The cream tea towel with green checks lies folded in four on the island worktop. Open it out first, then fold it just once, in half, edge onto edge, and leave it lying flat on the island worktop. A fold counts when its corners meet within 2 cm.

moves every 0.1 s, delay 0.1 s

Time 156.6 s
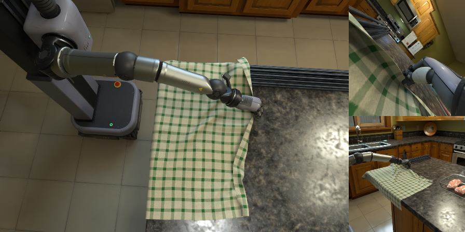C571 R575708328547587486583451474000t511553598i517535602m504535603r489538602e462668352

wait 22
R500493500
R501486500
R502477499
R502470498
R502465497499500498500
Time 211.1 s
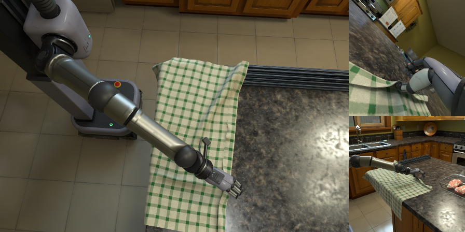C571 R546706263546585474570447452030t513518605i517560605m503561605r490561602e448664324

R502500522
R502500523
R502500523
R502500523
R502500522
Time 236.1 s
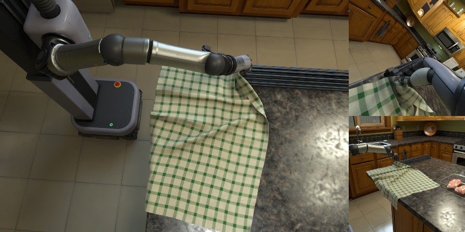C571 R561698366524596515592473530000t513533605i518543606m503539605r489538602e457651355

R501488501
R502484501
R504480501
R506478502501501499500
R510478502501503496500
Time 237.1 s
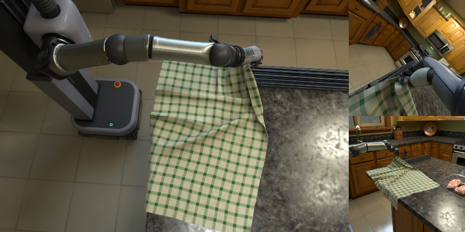C571 R568685367534593516590464522000t513533605i518543606m503539605r489538602e459656358

R519498506501508488500
R519503506501508487500
R518505506500507488500
R516506505500506489500
R513505505500505491500
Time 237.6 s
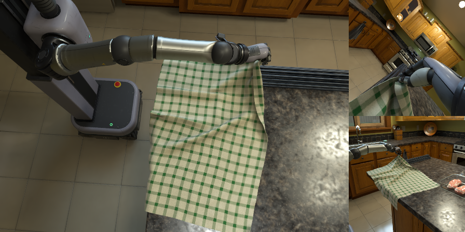C571 R577684368550586513585449512000t513533605i518543606m503539605r489538602e461661361

R509503504500504493500
R505502503
hold
hold
R499499501500500499500
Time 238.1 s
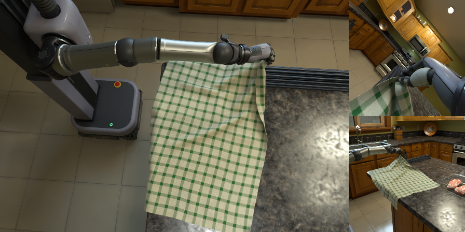C571 R581685370558581510581441508000t513533605i518543606m504539605r489538602e463666363

hold
hold
hold
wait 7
R499502501
R499506502
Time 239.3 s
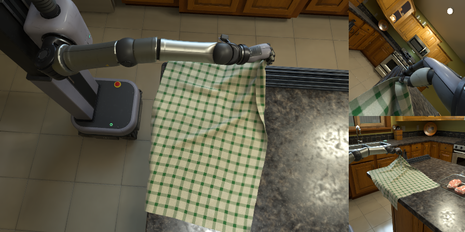C571 R581685370559580510580441508000t513533605i518543606m504539605r489538602e463665363

R500512504
R500516505
R500519506500501501500
R500519505
R500516505
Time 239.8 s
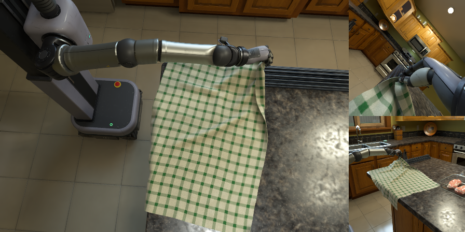C571 R582691371558581510580441508000t513533605i518543606m504539605r489538602e463667363

R500513504
hold
hold
R499500501
hold
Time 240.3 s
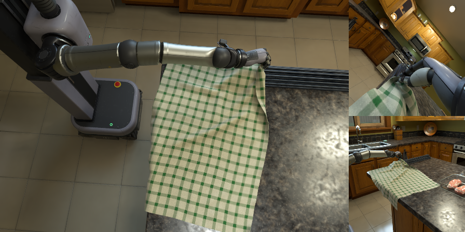C571 R582696372558581509581441508000t513533605i518543606m504539605r489538602e464669363

hold
R499498501t505539476i497476487m501491494r500502500
R499496501t502520490i499492495m500503498r500507500
R499495501t499495498i500511500m500517500r499516501
R499494501t499485499i499516500m500520500r500520500
Rt499481500i499517499m500519500r500516500
Rt499485501m500511500r501510499
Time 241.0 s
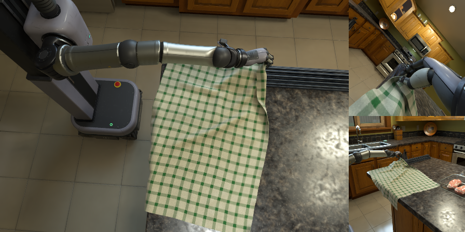C571 R582695372558581509581441508008t513531603i518551606m503551605r489551603e464669363

Rt500494500i500504499m500504500
Rt500499500
Rt500501500
Rm500499500
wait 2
R498496501
R497491500
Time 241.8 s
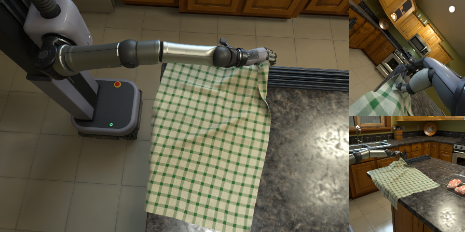C571 R582694372558581509581441508031t513518604i518561605m503561605r490561602e464669363

R496484499
R494478497
R493477491499501500500
R492478482499503499500
R491485468500507499500
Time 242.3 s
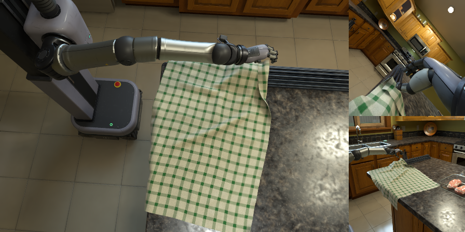C571 R580688370558581509581441507031t513518604i518561605m503561605r490561602e462664363

R490491456500511498500
R489497447500513498500
R488500441499514498500
R489502439499515498500
R490505438499515498500
